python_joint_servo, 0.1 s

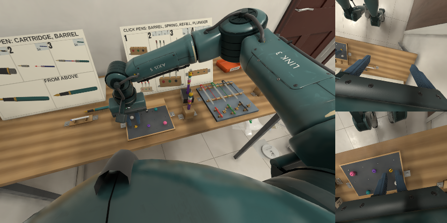R joints 95 9 -110 90 -85 71 -100, 429 19 49, 0 0 -100, 0 100 0, 22. L joints 8 113 13 121 121 -95 33, 311 364 288, 0 0 -100, 0 100 0, 110. Torso joints 354. Base. Head -16 51. Camera 103 -21 477, 61 -18 -77, -28 -96 0
right.servo_j([1.664, 0.155, -1.913, 1.579, -1.477, 1.242, -1.751])
right.gripper.move(0.022)
left.servo_j([0.140, 1.975, 0.225, 2.103, 2.106, -1.665, 0.576])
left.gripper.move(0.110)
torso.move(0.354)
base.move(0.000, 0.000, 0.000)
head.move(-0.281, 0.884)

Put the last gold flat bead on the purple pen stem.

right.servo_j([1.656, 0.153, -1.917, 1.577, -1.484, 1.236, -1.750])
